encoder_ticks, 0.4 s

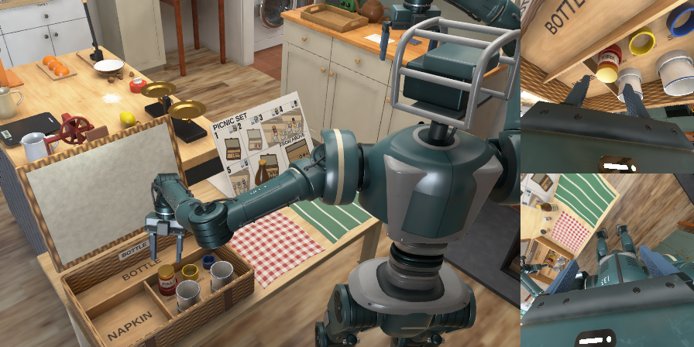R joints 143 7 -81 72 -40 115 -99, 287 14 636, 0 0 -100, 0 -100 0, 110. L joints 105 123 -120 94 67 -95 -30, 72 650 128, -41 6 -91, -12 -99 -1, 60. Torso joints 458. Base. Camera -848 415 1102, 80 -2 -60, -2 -100 1
3672,2123,1128,2862,1591,3360,925,110,3246,3445,686,3121,2812,969,1701,60,458,0,0,2048

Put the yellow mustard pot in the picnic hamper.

3672,2124,1128,2863,1591,3359,925,110,3211,3298,687,3194,2919,946,1895,60,458,0,0,2048
